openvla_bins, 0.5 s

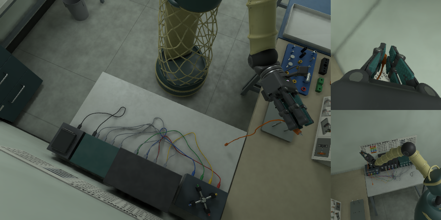R 360 30 549, 19 86 -47, -86 -9 -51, 13. Base. Camera 1175, 2 -32 -95

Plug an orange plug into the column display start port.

128 128 128 128 128 128 16 128 128 128
